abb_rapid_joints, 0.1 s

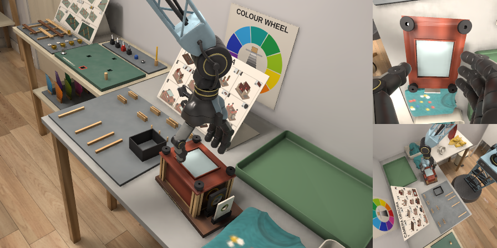R joints 26 35 -5 106 6 38 -24, 628 -327 174, 3 -1 -100, 98 -19 3, 92, tips 0 -59 176, 30 56 178, 0 56 178, -30 56 178. Torso joints 531. Camera 55 -749 768, 62 52 -59, 69 -72 10
MoveAbsJ [26.3,34.7,-5.0,105.6,5.5,38.2,-23.7], vmax, fine, tool0;
g_MoveTo 91.5;
Set_thumb [0.0,-58.7,175.8];
Set_index [30.3,56.2,178.0];
Set_middle [0.0,56.1,178.2];
Set_ring [-30.3,56.2,178.1];
Set_torso [530.6];

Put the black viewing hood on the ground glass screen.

MoveAbsJ [26.3,34.2,-5.1,105.4,5.4,39.2,-23.6], vmax, fine, tool0;
g_MoveTo 92.1;
Set_thumb [0.0,-59.1,175.8];
Set_index [30.3,56.7,178.0];
Set_middle [0.0,56.4,178.2];
Set_ring [-30.3,55.9,178.1];
